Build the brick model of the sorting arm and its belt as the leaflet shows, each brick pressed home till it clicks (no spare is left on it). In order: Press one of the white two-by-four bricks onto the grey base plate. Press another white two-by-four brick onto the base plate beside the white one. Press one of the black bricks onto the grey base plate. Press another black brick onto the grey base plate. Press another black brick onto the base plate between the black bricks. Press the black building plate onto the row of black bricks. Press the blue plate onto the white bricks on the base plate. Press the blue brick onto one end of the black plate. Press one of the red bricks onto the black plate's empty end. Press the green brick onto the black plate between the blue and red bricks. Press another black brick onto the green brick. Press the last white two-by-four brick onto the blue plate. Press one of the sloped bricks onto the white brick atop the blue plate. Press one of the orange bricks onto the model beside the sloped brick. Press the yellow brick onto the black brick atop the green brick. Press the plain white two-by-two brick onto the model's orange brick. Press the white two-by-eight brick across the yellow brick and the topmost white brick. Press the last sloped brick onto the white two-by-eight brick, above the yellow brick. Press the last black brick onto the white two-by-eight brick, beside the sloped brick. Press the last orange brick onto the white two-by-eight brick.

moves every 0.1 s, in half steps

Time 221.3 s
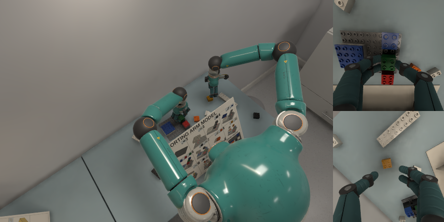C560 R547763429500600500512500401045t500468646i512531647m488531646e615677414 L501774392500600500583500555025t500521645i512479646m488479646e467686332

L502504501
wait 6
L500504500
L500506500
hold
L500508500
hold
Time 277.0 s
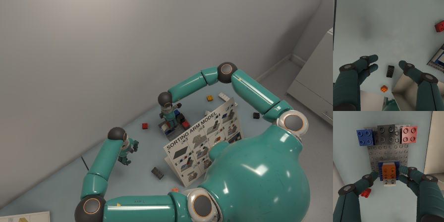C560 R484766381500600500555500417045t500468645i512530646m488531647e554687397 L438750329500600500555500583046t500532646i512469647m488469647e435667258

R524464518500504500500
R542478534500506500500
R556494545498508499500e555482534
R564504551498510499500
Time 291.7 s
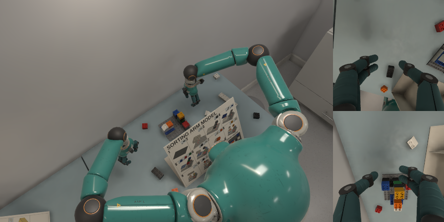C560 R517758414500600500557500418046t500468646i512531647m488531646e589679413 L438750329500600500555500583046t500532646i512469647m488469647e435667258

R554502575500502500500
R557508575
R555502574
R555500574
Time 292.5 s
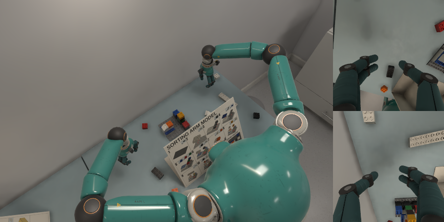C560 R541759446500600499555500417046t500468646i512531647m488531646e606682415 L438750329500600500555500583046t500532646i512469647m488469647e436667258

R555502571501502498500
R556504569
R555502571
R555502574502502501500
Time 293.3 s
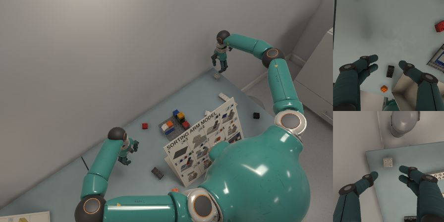C560 R562764474500600500554500416046t500468646i512531647m488531646e607690416 L438750329500600500555500583046t500532646i512469647m488469647e436667258

R500554503
R499546502
R499532502
R498522499
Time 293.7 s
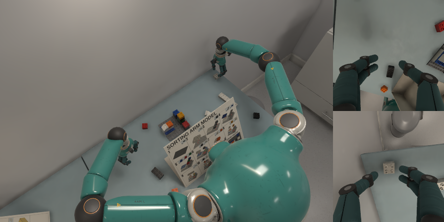C560 R562774474500600500554500416046t500468646i512531647m488531646e605696416 L438750329500600500555500583046t500532646i512469647m488469647e436667258

R500512500
R500508500
hold
hold
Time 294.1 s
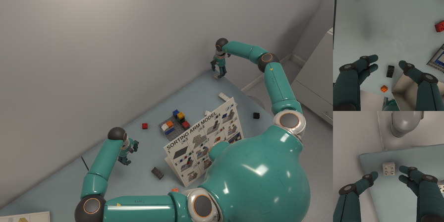C560 R562776474500600500554500416046t500468646i512531647m488531646e605697416 L438750329500600500555500583046t500532646i512469647m488469647e436667258

hold
R501508498
R501516498
R501522498498502499500
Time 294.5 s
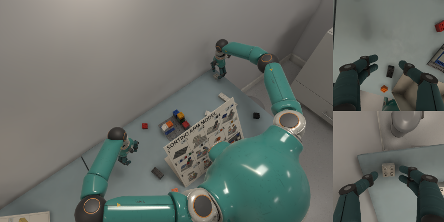C560 R563778474500600500554500416046t500468646i512531647m488531646e605698416 L438750329500600500555500583046t500532646i512469647m488469647e436667258

R503524500
R501520498
R500514500
R499512502
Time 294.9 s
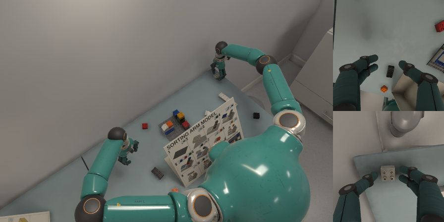C560 R563782474500600500553500415046t500468646i512531647m488531646e604700416 L438750329500600500555500583046t500532646i512469647m488469647e436667258

R500510500
hold
R500502500
hold
Rt500505500i500495500m500495500
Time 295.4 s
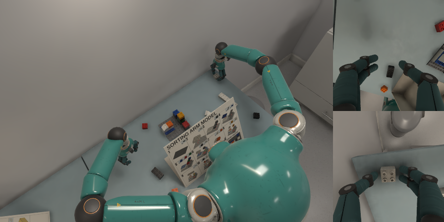C560 R563783474500600500553500415046t500468646i512531647m488531646e603701416 L438750329500600500555500583046t500532646i512469647m488469647e436667258

hold
Rt500505500i500495500
Rt500505500i500494500m500495500
Rt500505500i500495500m500496500
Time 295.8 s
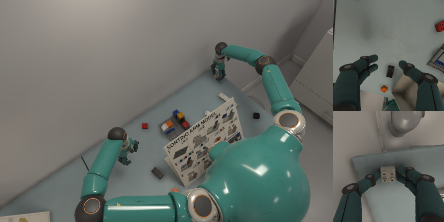C560 R563783474500600500553500415033t500475646i512525647m488525646e603701416 L438750329500600500555500583046t500532646i512469647m488469647e436667258

Rt500505500i500494500m500496500
Rt500505500i500494500m500496500
Rt500501499i500499499m500501500
Rt500511496i500492497m500493498
Rt500521491i500484494m500485495
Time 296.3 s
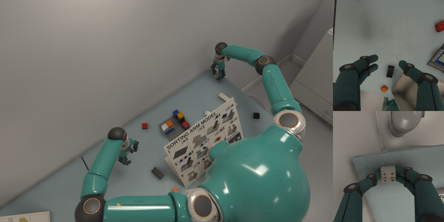C560 R563783474500600500553500415028t500477645i512522647m488523646e603701416 L438750329500600500555500583046t500532646i512469647m488469647e436667258

Rt500528487i500478492m500479492
Rt500526488i500478492
Rm500479492
hold
hold
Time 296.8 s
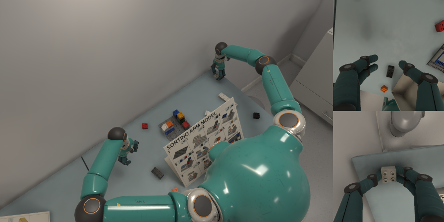C560 R563783474500600500553500415025t500479645i512522646m488522646e603701416 L438750329500600500555500583046t500532646i512469647m488469647e436667258

R498486499
R498470499
R500454500
R501442498
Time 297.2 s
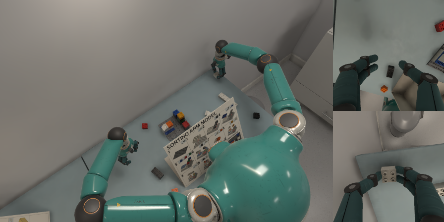C560 R562777474500600500553500415025t500479645i512522646m488522646e605698416 L438750329500600500555500583046t500532646i512469647m488469647e436667258

R501428498e514452501
R500420500
R493420492
R484422485
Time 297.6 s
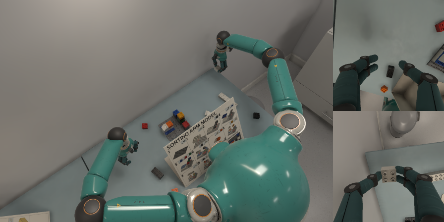C560 R562761473500600500553500415025t500479645i512522646m488522646e608688416 L438750329500600500555500583046t500532646i512469647m488469647e435668258

R468454463
R449484442
R442498434
R443500435
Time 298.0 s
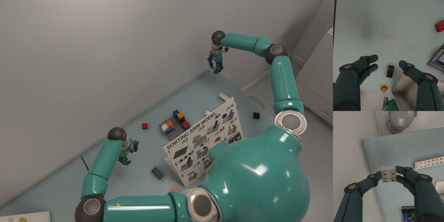C560 R552755463500600500553500415025t500479645i512522646m488522646e609683415 L438750329500600500555500583046t500532646i512469647m488469647e435668258

R443502435
R442500434
R444500431500498500500
R445500429e478484496
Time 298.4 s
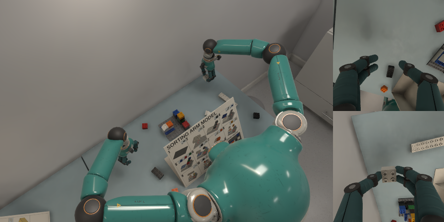C560 R540755448501600500554500416025t500479645i512521646m488522646e605681415 L438750329500600500555500583046t500532646i512469647m488469647e435668258

R444498431
R442498434
R442500434
R445500434499498502500
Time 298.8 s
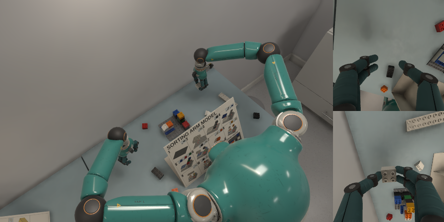C560 R528754433500600500554500416025t500479645i512521646m488522646e598679414 L438750329500600500555500583046t500532646i512469647m488469647e435668258

R446500435
R445500434
R443500432
R442500434e444492485
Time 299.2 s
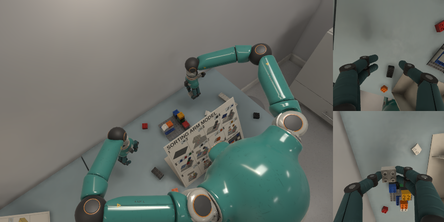C560 R516754419500600500554500416025t500479645i512521646m488522646e588678413 L438750329500600500555500583046t500532646i512469647m488469647e435668258

R441500431
R444498431
R445500429
R444498431
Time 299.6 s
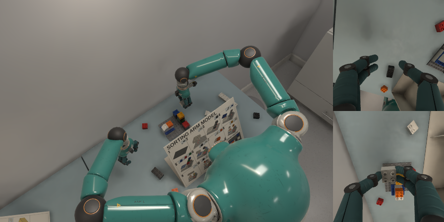C560 R503754404500600500555500416025t500479645i512521646m488522646e576677409 L438750329500600500555500583046t500532646i512469647m488469647e435668258

R441498431500498500500
R442500434
R443500435
R447500440
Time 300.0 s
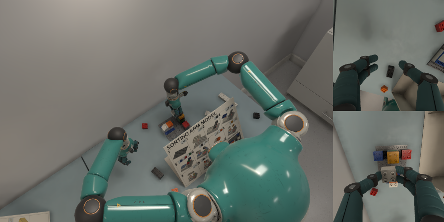C560 R491754389500600500555500417025t500479645i512521646m488522646e562678402 L438750329500600500555500583046t500532646i512469647m488469647e435668258

R456510449
R469522462
R483534480
R493538492
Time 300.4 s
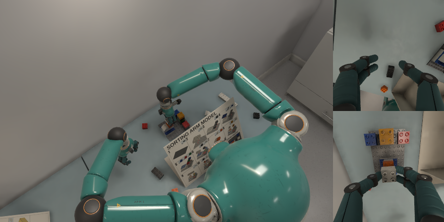C560 R484758381500600500555500417025t500479645i512521646m488522646e554681397 L438750329500600500555500583046t500532646i512469647m488469647e435668258

R498530499
R500518500
R502510501
R502506501
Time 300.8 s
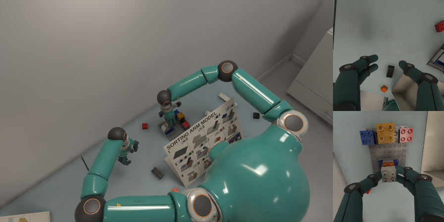C560 R484763380500600500555500417025t500479645i512521646m488522646e553684397 L438750329500600500555500583046t500532646i512469647m488469647e435668258

hold
R500502500
hold
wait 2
R502502501
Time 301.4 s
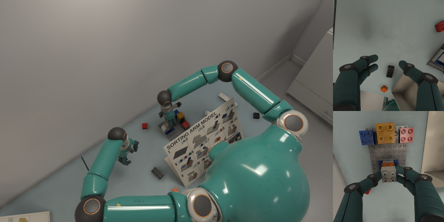C560 R484764380500600500555500417025t500479645i512521646m488522646e553684397 L438750329500600500555500583046t500532646i512469647m488469647e435668258

R502504504500502500500
Rt500524490m500479492
R500502503500502500500
R500500500
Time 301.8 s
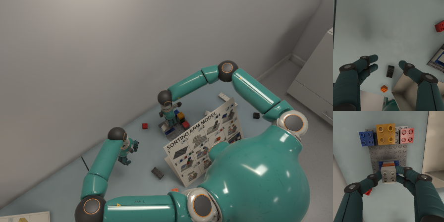C560 R484764381500600500554500416025t500479645i512521646m488522646e554684397 L438750329500600500555500583046t500532646i512469647m488469647e435668258

hold
hold
R501502498
R503502500500502500500
R502502501
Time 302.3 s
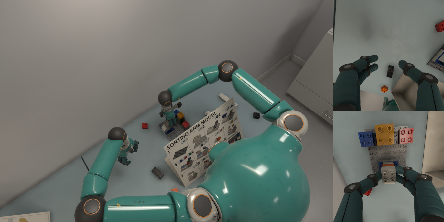C560 R484765381500600500553500415025t500479645i512521646m488522646e554684397 L438750329500600500555500583046t500532646i512469647m488469647e435668258

hold
R500502500
R500504500
hold
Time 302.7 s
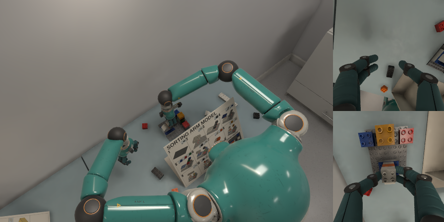C560 R484765381500600500553500415025t500479645i512521646m488521646e554684397 L438750329500600500555500583046t500532646i512469647m488469647e435668258

R500506497
R498508499
hold
R500506500
R500508500
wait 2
R500510500
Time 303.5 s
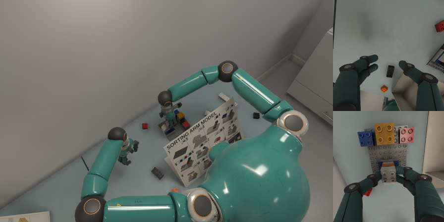C560 R484765381500600500553500415025t500479645i512521646m488521646e554685397 L438750329500600500555500583046t500532646i512469647m488469647e435668258

R498514499
R498518499
R500518500
R500518500
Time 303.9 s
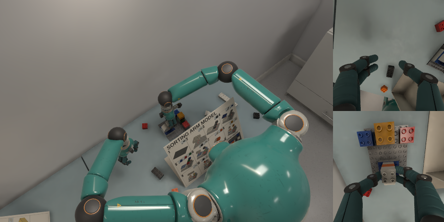C560 R484766381500600500553500415025t500479645i512521646m488521645e553685397 L438750329500600500555500583046t500532646i512469647m488469647e435668258

R500520500
R500522500t500526488m500481494
R500524500
R500526500
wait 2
R500518500
R500512500
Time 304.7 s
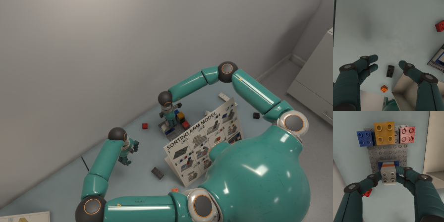C560 R484766381500600500553500415025t500479644i512521646m488521645e553686397 L438750329500600500555500583046t500532646i512469647m488469647e435668258

R500506500
R500502500t500520492i500484495m500485496
R500502500t500507498i500494499m500495499
Rt500499500i500501500m500501500
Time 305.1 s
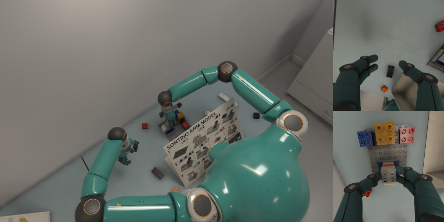C560 R484766381500600500553500415026t500478645i512522646m488522646e553685397 L438750329500600500555500583046t500532646i512469647m488469647e435668258

Rt500498500i500502500m500502500
Rt500497500i500503500m500503500
Rt500497500i500504500m500504500
Rt500492500i500507500m500507500
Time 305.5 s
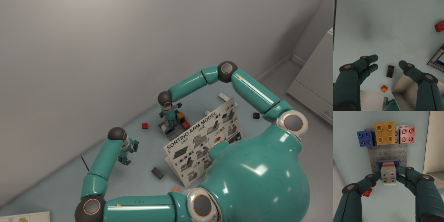C560 R484766381500600500553500415032t500475645i512525646m488525646e553685397 L438750329500600500555500583046t500532646i512469647m488469647e435668258

Rm500505500
hold
Rm500502500
hold
hold
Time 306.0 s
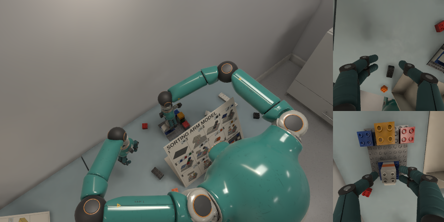C560 R484766381500600500553500415045t500468645i512530646m488531646e553685397 L438750329500600500555500583046t500532646i512469647m488469647e435668258

R500486500
R502470501e504476498
R511460506500504500500
R526460512500512500500
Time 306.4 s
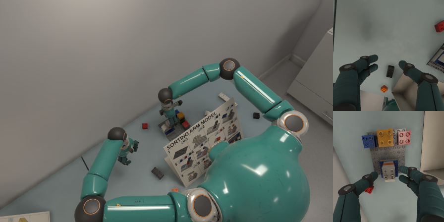C560 R485760382500600500552500415045t500468645i512531646m488531646e555681398 L438750329500600500555500583046t500532646i512469647m488469647e435667258

R546474525498520499500
R564488538500528500500
R575500543500532500500
R576502545498532499500
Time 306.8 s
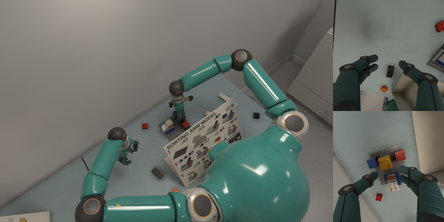C560 R500757390499600500532500405045t500468645i512531646m488531646e567676404 L438750329500600500555500583046t500532646i512469647m488469647e435668258

R578504543498532499500
R576502539500532500500
R576502542500534500500
R576502545498534499500
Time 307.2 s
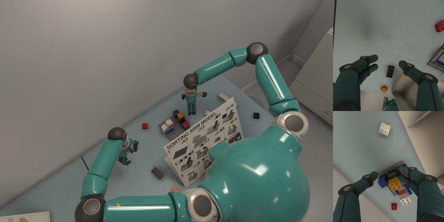C560 R516757399499600500508500400045t500468645i512531646m488531646e584674411 L438750329500600500555500583046t500532646i512469647m488469647e435668258

R576502545500532497500e572488511
R576502542501532498500
R576504539500534500500
R577510537498534499500
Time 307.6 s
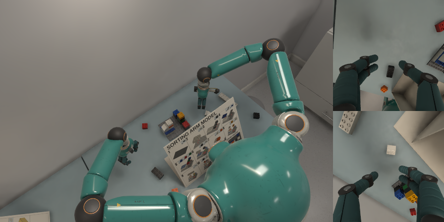C560 R533758408499600500483500402045t500468645i512531646m488531646e600672413 L438750329500600500555500583046t500532646i512469647m488469647e436667258

R579510534498534499500
R580514530500536500500
R583518529501536498500
R580518530501536498500e568500489
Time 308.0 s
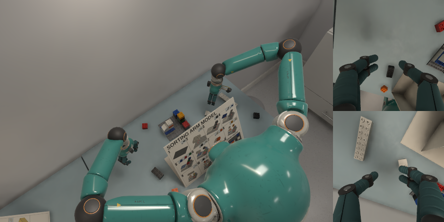C560 R551761415500600500457500410045t500468645i512531646m488531646e617673412 L438750329500600500555500583046t500532646i512469647m488469647e435667258

R578518529500536500500
R578514529500536500500
R578516529498534499500
R572516527500532500500
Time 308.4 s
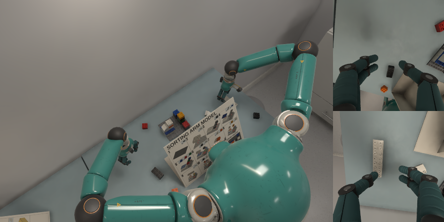C560 R567765421500600500435500424045t500468645i512531646m488531646e632674408 L438750329500600500555500583046t500532646i512469647m488469647e436667258

R559526522500526500500
R542534514500520500500
R523538510
R508538506501504498500
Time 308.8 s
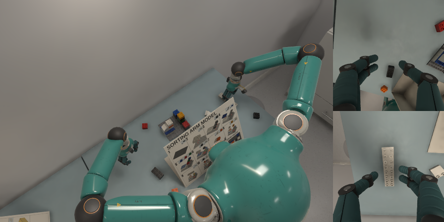C560 R575772424499600500426500433045t500468645i512531646m488531646e639676406 L438750329500600500555500583046t500532646i512469647m488469647e436667258

R500530500
R500518497e489500504
R500510497
hold
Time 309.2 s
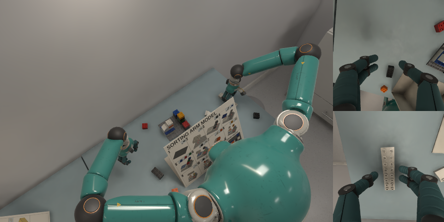C560 R575776424500600500426500433045t500468645i512531646m488531646e636677407 L438750329500600500555500583046t500532646i512469647m488469647e436666258

hold
R500500500
R500500500
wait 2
R500508500e506518502 Le495518496
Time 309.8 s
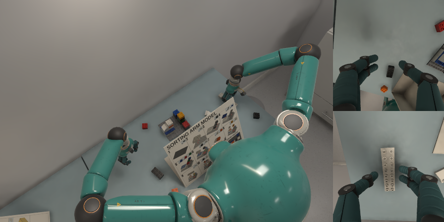C560 R575776424500600500426500433045t500468645i512531646m488531646e636677408 L438750329500600500555500583046t500532646i512469647m488469647e436666259

R500516500
R501520498
R494512501
R498518499
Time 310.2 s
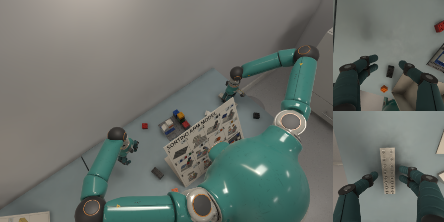C560 R575779424500600500426500433045t500468645i512531646m488531646e636681409 L438750329500600500555500583046t500532646i512469647m488469647e435669258

R499516502
R499512502
R500508500
hold
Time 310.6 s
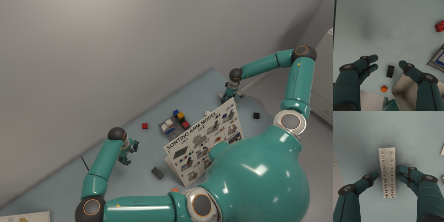C560 R575782424500600500426500433045t500468645i512531646m488531646e635682409 L438750329500600500555500583046t500532646i512469647m488469647e435669258

hold
Rt500503500i500496500m500497500
Rt500504500i500495500m500496500
hold
Rt500504500i500495500m500496500
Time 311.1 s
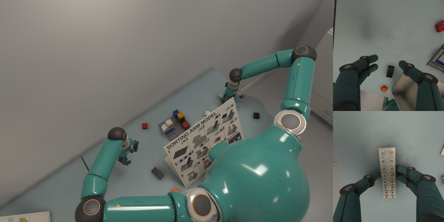C560 R575782424500600500426500433039t500471645i512527646m488528646e635682409 L438750329500600500555500583046t500532646i512469647m488469647e435669258

Rt500504500i500495500m500496500
Ri500495500m500496500
Rt500504500i500495500m500496500
Rt500504500i500495500m500496500
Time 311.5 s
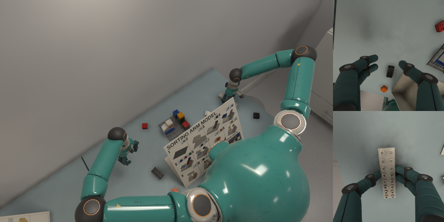C560 R575782424500600500426500433031t500475645i512522647m488524646e635682409 L438750329500600500555500583046t500532646i512469647m488469647e435669258

Rt500499501i500501500m500496501
Ri500501500m500496501
Rt500505498i500495498m500498499
Rt500517494i500486496m500490496
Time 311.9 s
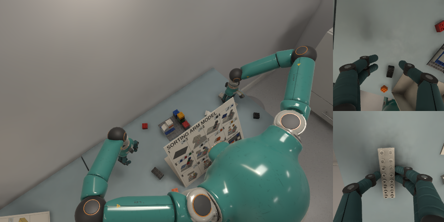C560 R575782424500600500426500433028t500475645i512521646m488521647e635682409 L438750329500600500555500583046t500532646i512469647m488469647e435669258

Rt500527489i500479493m500483493
R500498500t500527488i500479492m500481493
R500486500t500527488i500478492m500481493
R498470499m500480492
